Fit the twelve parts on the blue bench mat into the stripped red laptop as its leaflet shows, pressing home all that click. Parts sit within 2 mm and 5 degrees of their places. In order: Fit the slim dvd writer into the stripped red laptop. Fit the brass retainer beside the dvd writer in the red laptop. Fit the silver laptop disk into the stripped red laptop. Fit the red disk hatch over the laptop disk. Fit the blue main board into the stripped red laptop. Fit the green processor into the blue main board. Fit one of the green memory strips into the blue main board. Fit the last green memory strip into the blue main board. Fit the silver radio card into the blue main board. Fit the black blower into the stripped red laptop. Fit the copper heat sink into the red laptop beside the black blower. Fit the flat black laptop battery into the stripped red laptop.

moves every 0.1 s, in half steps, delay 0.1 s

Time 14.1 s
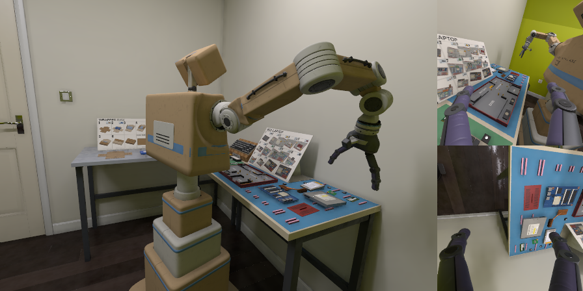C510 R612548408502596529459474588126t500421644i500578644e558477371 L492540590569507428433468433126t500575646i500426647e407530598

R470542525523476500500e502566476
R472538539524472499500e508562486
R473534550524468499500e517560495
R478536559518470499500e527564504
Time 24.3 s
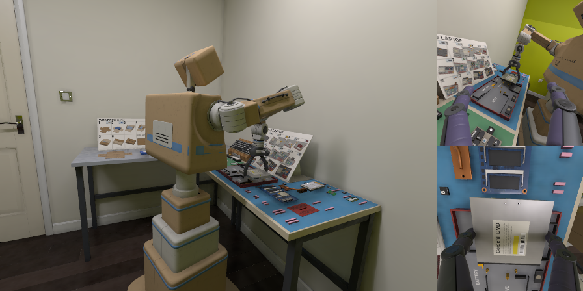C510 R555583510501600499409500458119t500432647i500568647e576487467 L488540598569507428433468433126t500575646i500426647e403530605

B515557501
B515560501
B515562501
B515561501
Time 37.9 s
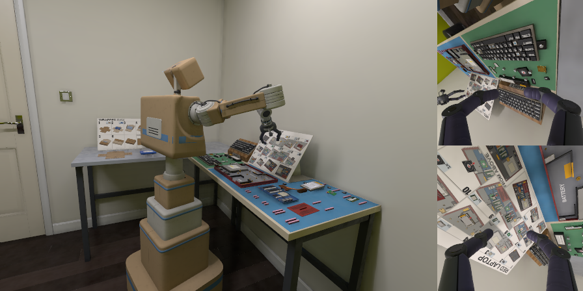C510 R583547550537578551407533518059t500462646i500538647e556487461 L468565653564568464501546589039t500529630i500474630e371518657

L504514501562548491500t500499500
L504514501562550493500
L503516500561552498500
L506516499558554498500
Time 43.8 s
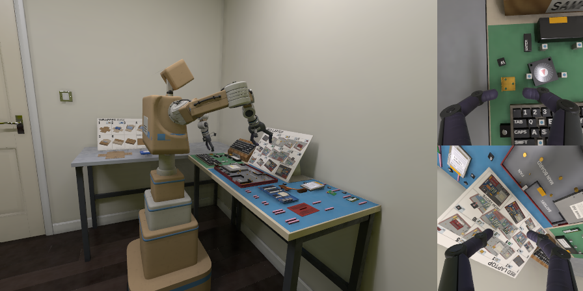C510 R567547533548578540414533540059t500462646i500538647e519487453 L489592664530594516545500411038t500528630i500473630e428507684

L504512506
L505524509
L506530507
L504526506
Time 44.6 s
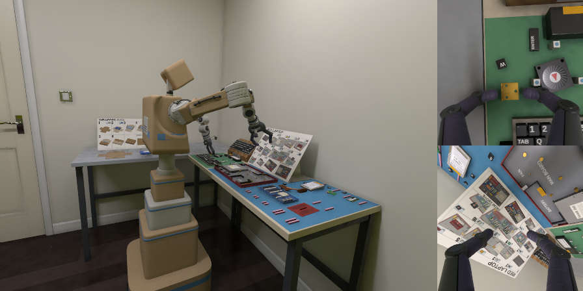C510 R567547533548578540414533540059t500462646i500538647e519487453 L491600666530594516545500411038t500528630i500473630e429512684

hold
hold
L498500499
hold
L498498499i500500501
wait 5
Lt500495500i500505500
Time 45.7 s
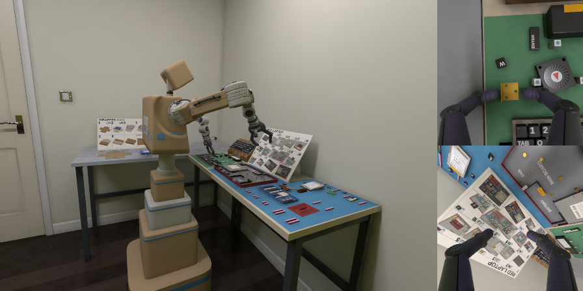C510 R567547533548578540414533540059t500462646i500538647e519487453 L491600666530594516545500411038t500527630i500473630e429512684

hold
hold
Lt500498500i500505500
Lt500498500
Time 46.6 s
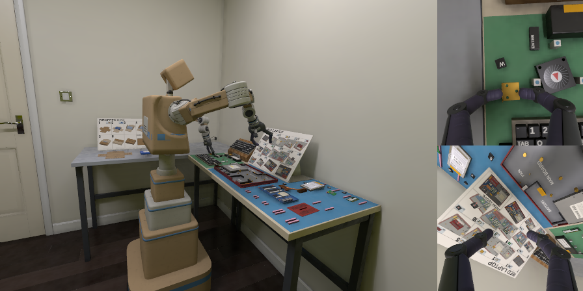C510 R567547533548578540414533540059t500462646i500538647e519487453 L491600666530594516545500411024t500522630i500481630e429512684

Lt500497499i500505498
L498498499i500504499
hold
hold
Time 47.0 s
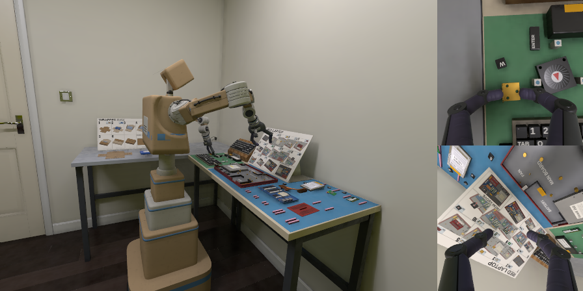C510 R567547533548578540414533540059t500462646i500538647e519487453 L491601666530594516545500411024t500522629i500482629e429512684

L497498501501504498500
L497498501501506498500i500503500
L499498502500510500500t500498500i500502500
L500498504500516500500
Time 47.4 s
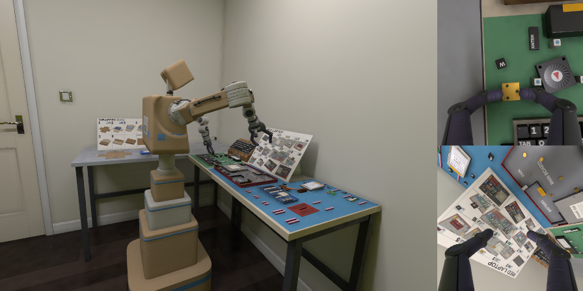C510 R567547533548578540414533540059t500462646i500538647e519487453 L491601666531594515543500410024t500522629i500481630e428512684

L501498507500522500500
L503500508500524500500
L503500508500524500500
L502498505500524500500
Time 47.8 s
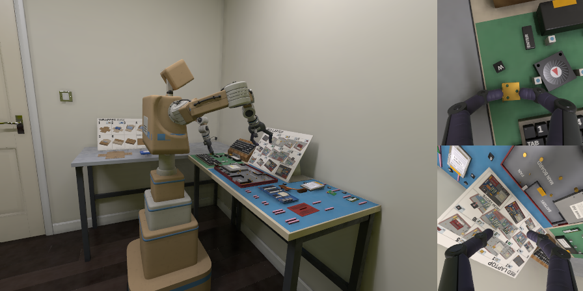C510 R567547533548578541414533540059t500462646i500538647e519487453 L492600667533594510530500404024t500522630i500481630e425512685

L500498504500520500500t500497499i500504499
L500500504501516498500t500496499i500505499
L498500504500510500500i500505498
L497500501500506500500
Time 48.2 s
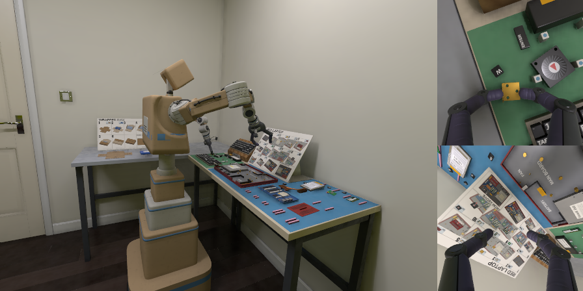C510 R567547533548578540414533540059t500462646i500538647e519487453 L493600668534594505515500401024t500522630i500482630e423512686

L497500501
hold
hold
Lt500498499i500502499
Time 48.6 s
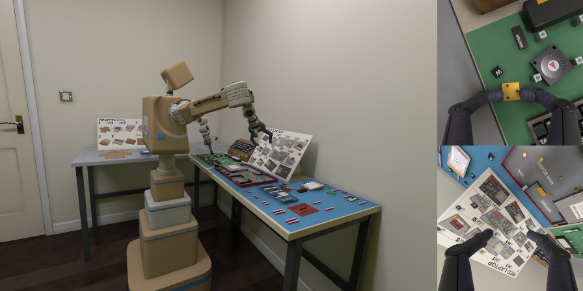C510 R567547533548578540414533540059t500462646i500538647e519487453 L493600668534594504512500401023t500522630i500482630e423512686

Lt500500499i500500501
Lt500502500i500498500
Lt500504500i500496500
Lt500505501i500496500
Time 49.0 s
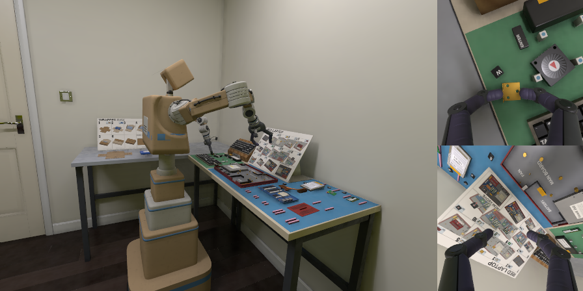C510 R567547533548578540414533540059t500462646i500538647e519487453 L493601668534594504512500401025t500523629i500481630e423512686

Lt500504501
Lt500503501i500497500
Lt500503501
Li500498500
Lt500503501
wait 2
L498494499t500502502
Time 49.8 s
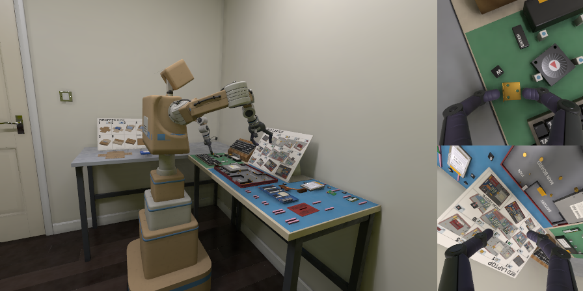C510 R567547533548578540414533540059t500462646i500538647e519487453 L493601668534594504512500401034t500527629i500476630e423512686

L500486500
L501474498
L499464497t500498500
L499464497t500497499i500499501
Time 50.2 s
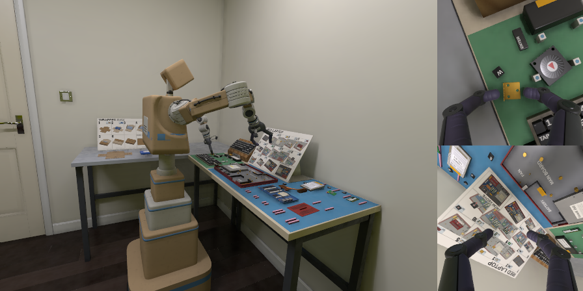C510 R567547533548578540414533540059t500462646i500538647e519487453 L493598668534594504512500401036t500529631i500476630e422511686

L500472500t500497499
L498484499
hold
hold
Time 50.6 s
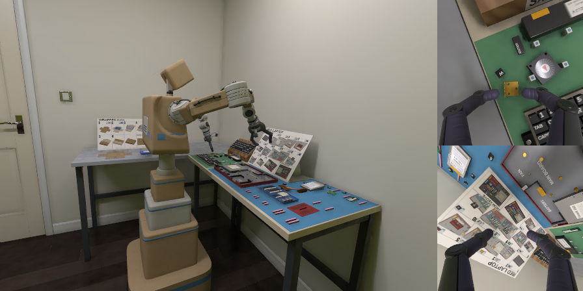C510 R567547533548578540414533540059t500462646i500538647e519487453 L493593668534594504512500401034t500526630i500475631e422508686

hold
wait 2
L498496499497494501500t500501500i500499500
L498494499495486502500
L500492500489470506500
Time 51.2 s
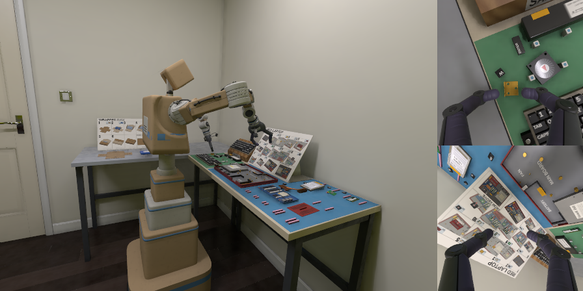C510 R567547533548578540414533540059t500462646i500538647e519487453 L493593668534594504514500401034t500526630i500475631e422508686

L500494500485454509500
L499494497482440511500
L499496497480432515500
L501496498480428515500
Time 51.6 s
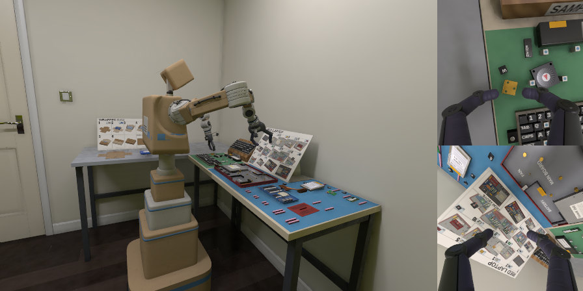C510 R567547533548578540414533540059t500462646i500538647e519487453 L493592668527596504544491411036t500527630i500474631e426508685

L498496499483426514500
L498496499486426516500e540484479
L499498497488426517500e547472475
L500496500491428516500e542472475
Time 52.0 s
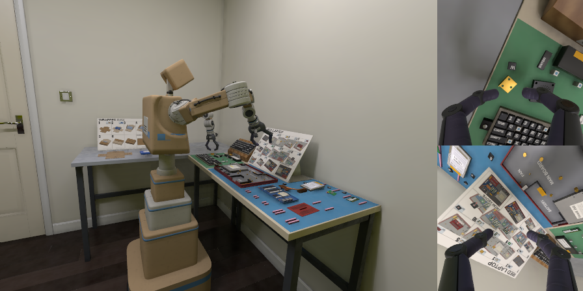C510 R567547533548578540414533540059t500462646i500538647e519487453 L492592668514599501585489449036t500527630i500474631e433507682

L498496499493432515500e539474474
L498496499497442512500e534478474
L498496499498454510500
L497496501498466508500
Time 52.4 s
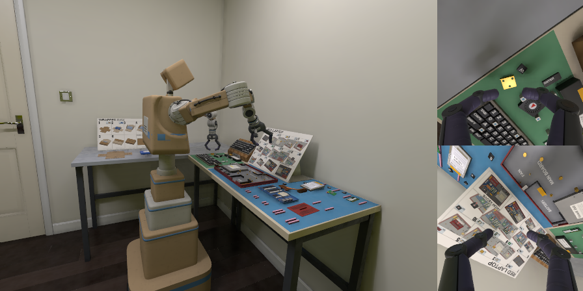C510 R567547533548578540414533540059t500462646i500538647e519487453 L492592668503600500600497496036t500527630i500474631e440501677

L498496499500480504500e515496491
L496500498
L498502499500498500500e506492496
L497502501
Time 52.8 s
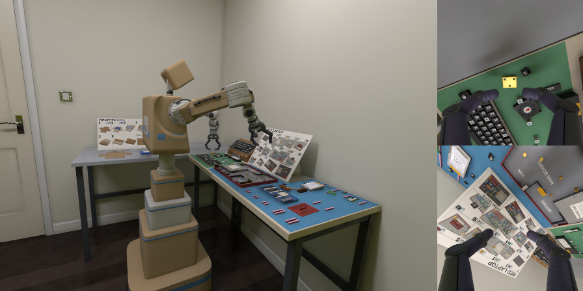C510 R567547533548578540414533540059t500462646i500538647e519487453 L491592668499600500599501514036t500527630i500474631e443500675

L496500500
hold
L497500501
L498500499
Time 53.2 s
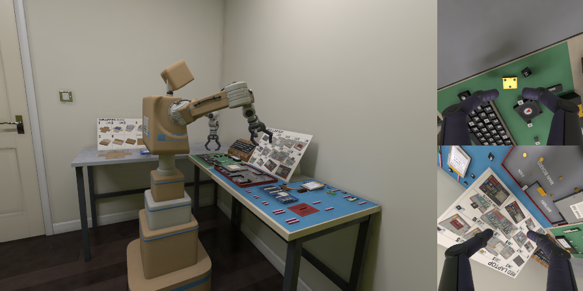C510 R567547533548578540414533540059t500462646i500538647e519487453 L491593668499600500599501514036t500527630i500474631e443500675

L498500499
hold
hold
hold
L497504501
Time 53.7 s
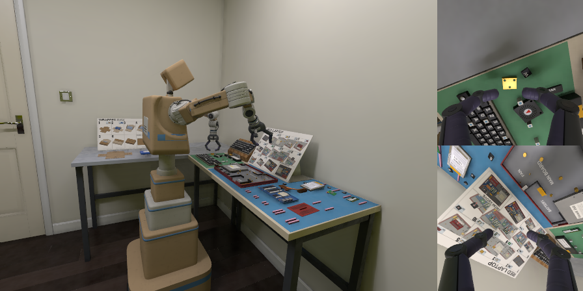C510 R567547533548578540414533540059t500462646i500538647e519487453 L491593668499600500599501514036t500527630i500474631e443500675

L496514500500502500500
L496524500
L496528500500502500500
L496524500
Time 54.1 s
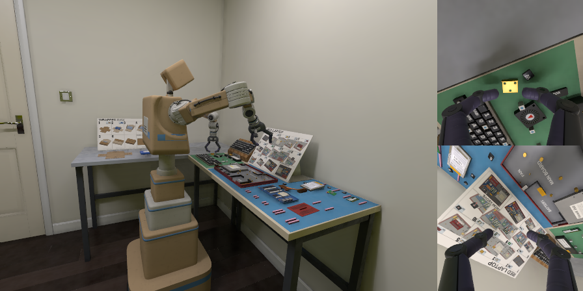C510 R567547533548578540414533540059t500462646i500538647e519487453 L491597668499600500599501513036t500527630i500474631e443502674

L496516500
L496510500
L496506500
hold
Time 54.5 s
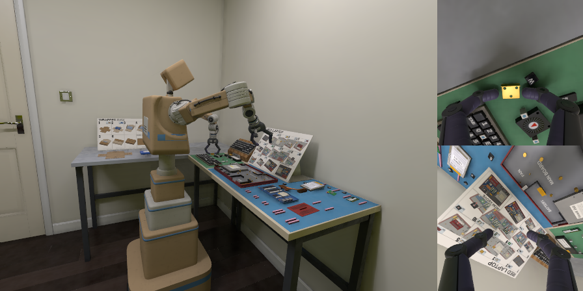C510 R567547533548578540414533540059t500462646i500538647e519487453 L491601668499600500599501512036t500527630i500474631e444504674

hold
L498500499t500494500i500505500
hold
hold
Lt500498500i500505500
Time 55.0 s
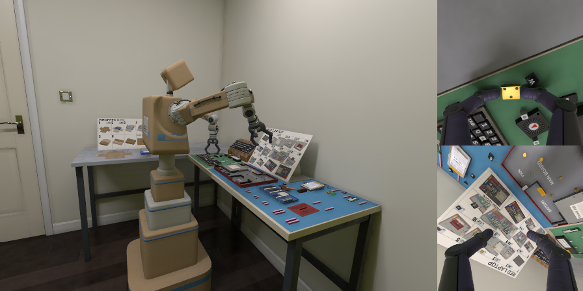C510 R567547533548578540414533540059t500462646i500538647e519487453 L491601668499600500599501512028t500523630i500478630e444505674

Li500505500
Lt500498500
Lt500501499i500502499
Lt500499499i500504498
Lt500498498i500506497
Lt500496499i500506498
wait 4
L497486501
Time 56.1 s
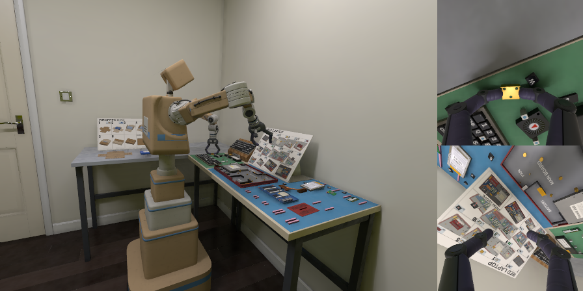C510 R567547533548578540414533540059t500462646i500538647e519487453 L491601668499600500599501512024t500521630i500481630e444505674

L496472498
L503456484
L510444465501498498500
L517450433501496498500
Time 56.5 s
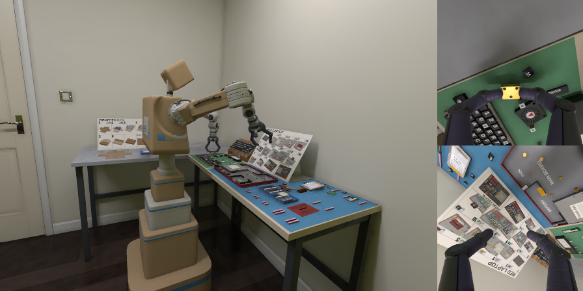C510 R567547533548578540414533540059t500462646i500538647e519487453 L491595666499600500599501512024t500522630i500481631e443502675

L523466403500494500500e545474455
L527482385500492500500e555478444
L528492376499492497500
L531496375499492497500
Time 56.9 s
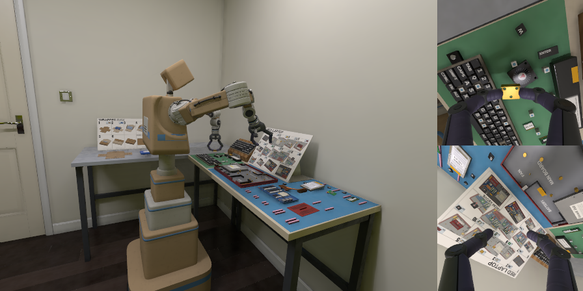C510 R567547533548578540414533540059t500462646i500538647e519487453 L497589645500600501598499517024t500522630i500481631e451496667

L532498378498492499500e559500415
L530498386498492499500e551494413
L526498395499494497500e542502418
L520496414499496497500e531506428
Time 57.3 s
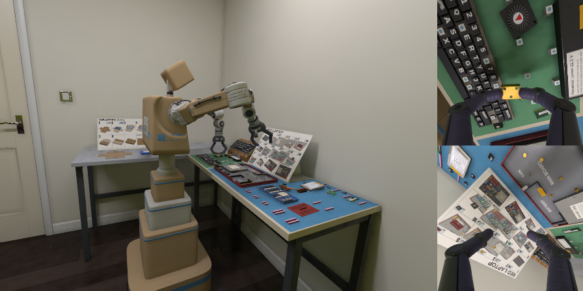C510 R567547533548578540414533540059t500462646i500538647e519487453 L504589619501600500597499523024t500522630i500481631e463496650

L516498428
L509498456
L505498476
L501498489499498497500
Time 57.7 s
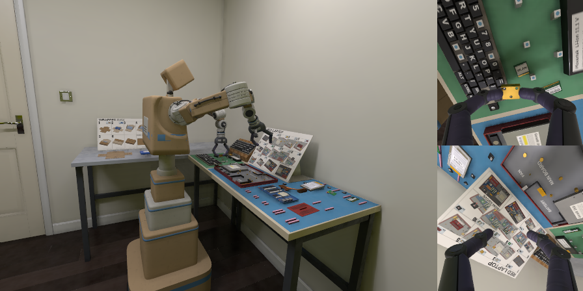C510 R567547533548578540414533540059t500462646i500538647e519487454 L508588605502600500597498524024t500522630i500481631e468497637

hold
hold
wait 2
L495498502
hold
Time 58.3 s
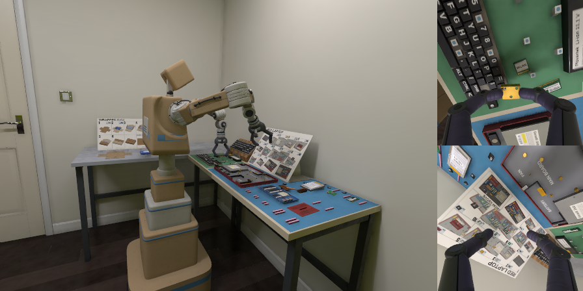C510 R567547533548578541414533540059t500462646i500538647e519487454 L508589604503600500597497525024t500522630i500481631e468497636

L497498503
hold
hold
hold
B500498501
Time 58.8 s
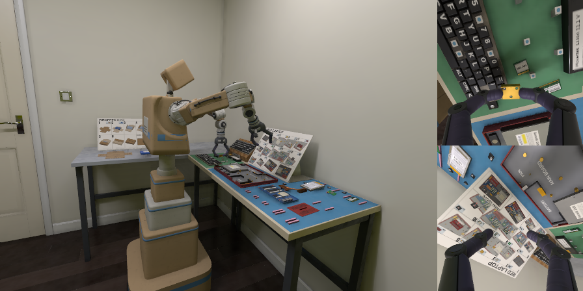C510 R567547533548578541414533540059t500462646i500538647e519487454 L508589605503600500597497525024t500522630i500481631e468497637

B499491504
B499482507
B499472511
B498464515
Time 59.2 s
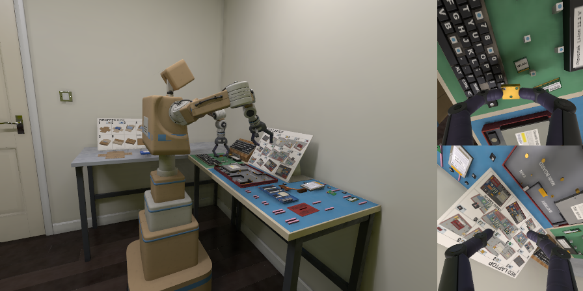C510 R569546531548578541414533539059t500462646i500538647e522487451 L509589603503600500596497526024t500522630i500481631e469497633

B498456518
B498449521
B497443523
B497439525
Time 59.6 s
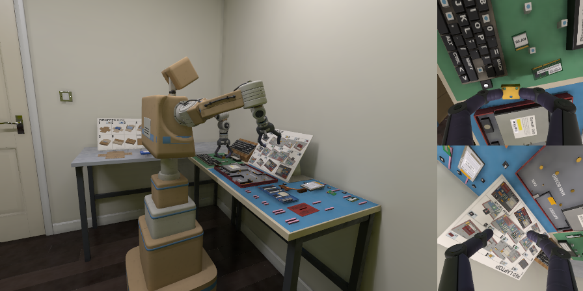C510 R577547522546578543412533534059t500462646i500538647e535487439 L514589590503600500595497531024t500522630i500481631e472497619

B497436526
B497436526
B497437526
B498438525
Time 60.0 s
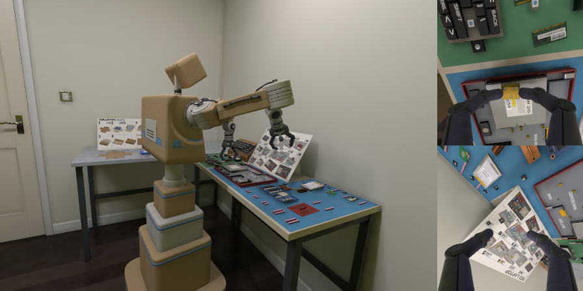C510 R591547509542578547410532528059t500462646i500538647e554487424 L522589572503600500592497539024t500522630i500481631e478497598

B498442523
B498448521
B498455519
B498463515
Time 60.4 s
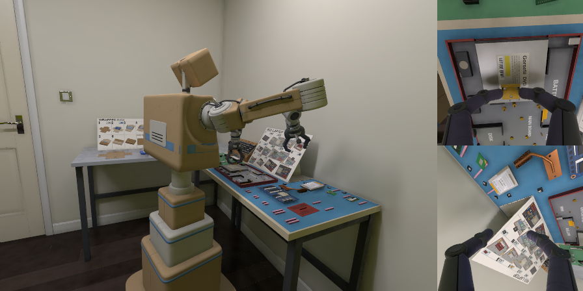C510 R604547498539578550408532521059t500462646i500538647e574487411 L531589556503600501589497545024t500522630i500481631e485497579

B498470512
B498479508
B499490504
hold
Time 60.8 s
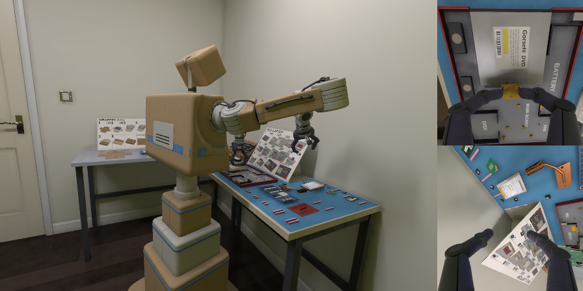C510 R611547493537578551407533517059t500462646i500538647e584487404 L536589548503600501587497548024t500522630i500481631e489497569

hold
hold
hold
L497498500500502500500
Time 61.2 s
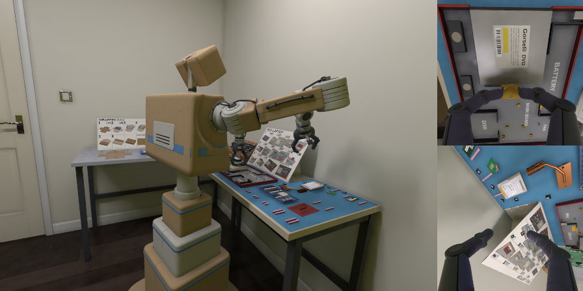C510 R611546493537578551407533517059t500462646i500538647e585487404 L536589548503600500587497549024t500522630i500481631e489497569

R497496500 L496498505
L493502505
L496508502
L497508500
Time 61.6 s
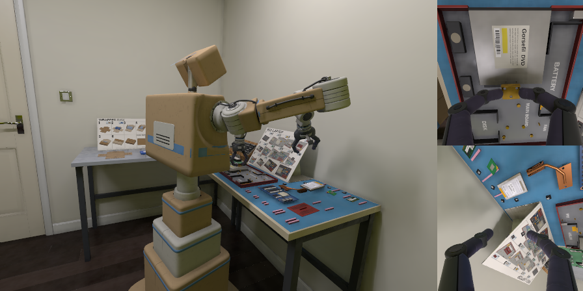C510 R611547493537578551407533517059t500462646i500538647e585487404 L536589548503600500588498548024t500522630i500481631e489497569

L496506499
L496504499
L497504500
L497504500
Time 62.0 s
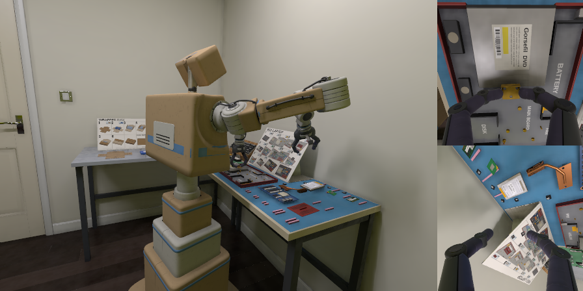C510 R611547493537578551407533517059t500462646i500538647e585487404 L536591548503600500588498548024t500522630i500481631e489499569

L497502500
hold
hold
hold
L498500499500502500500
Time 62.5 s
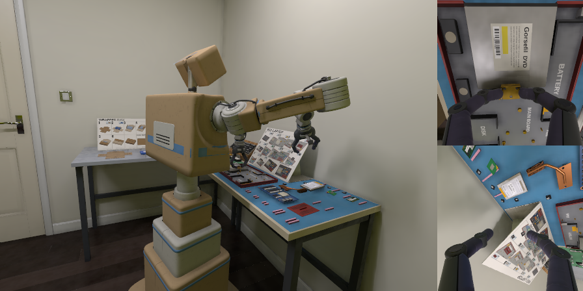C510 R611547493537578551407533517059t500462646i500538647e585487404 L536592548503600500588498548024t500522630i500481631e489499569

L501504498503502500500
L502506501503502500500
L499506502
L497504500
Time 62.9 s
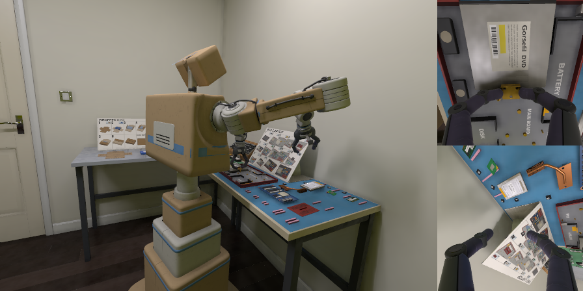C510 R611547493537578551407533517059t500462646i500538647e585487404 L536593548502600501588497547024t500522630i500481631e490500568

L497504500
L497502500
L496502502
L497502500
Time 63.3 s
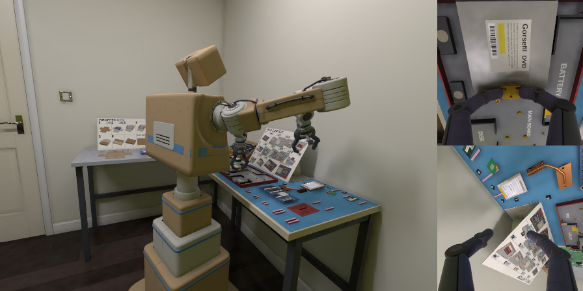C510 R611547493537578551407533517059t500462646i500538647e585487404 L537595548503600501588497547024t500522630i500481631e490501568

L497502500
L497504500
L497498500
hold
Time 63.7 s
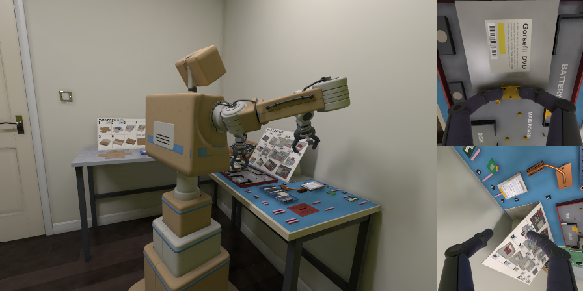C510 R611546493537578551407533517059t500462646i500538647e585487404 L536595548503600501588497547024t500522630i500481630e490501567

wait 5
L498498499t500498499i500503499
Lt500501500i500499500
Lt500503500i500498500
Lt500504500i500496500
hold
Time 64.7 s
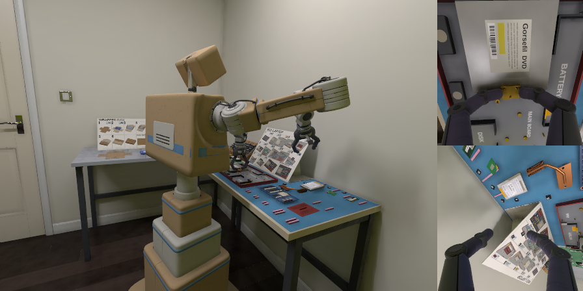C510 R611547493537578551407533517059t500462646i500538647e585487404 L537595548503600501588497547025t500522630i500481630e490501567

hold
hold
Li500498501
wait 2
L497490500
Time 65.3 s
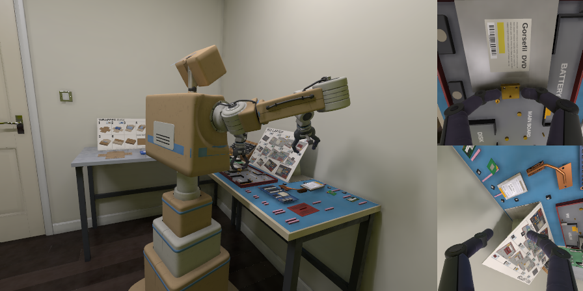C510 R611547493537578551407533517059t500462646i500538647e585487404 L537595548503600501588497547031t500526630i500478630e490501567

L496480502i500498501
L496472502i500499500
L496472499t500499500
L496482499
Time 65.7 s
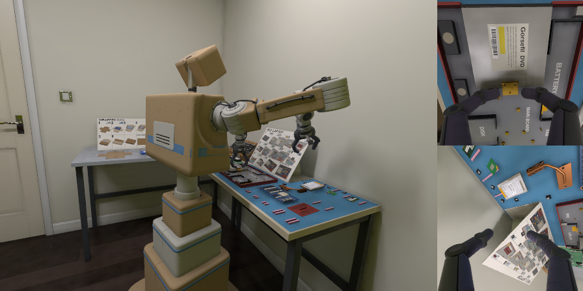C510 R611547493537578551407533517059t500462646i500538647e585487404 L537591549503600502588497547033t500526630i500476631e490499568

L497490500
hold
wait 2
Rt500497501i500503501
Rt500488503i500512502
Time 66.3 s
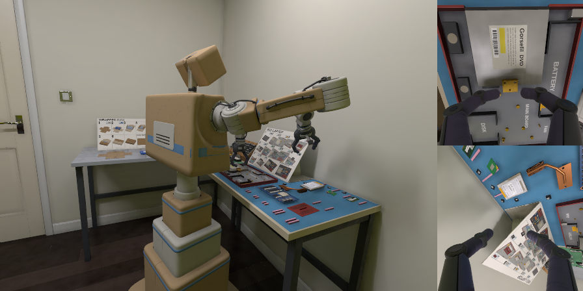C510 R611547493537578551407533517060t500462646i500538647e585487404 L537590548503600502588497547032t500525630i500476630e490498568

Rt500476503i500524502
Rt500472500i500530499
Rt500477498i500525498
Rt500487497
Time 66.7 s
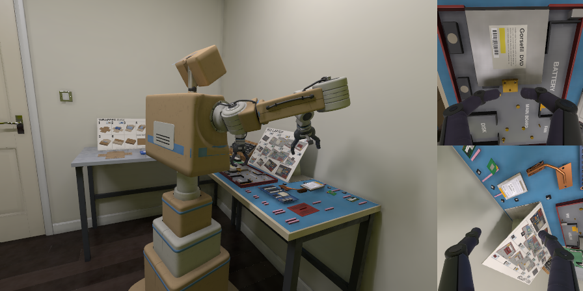C510 R611547493537578551407533517113t500435648i500564649e585487404 L537590548503600501588497547032t500525630i500476630e490498568

Rt500494498
hold
Rt500500499i500499500
R498498496500504503500t500506500i500489500 L496490499
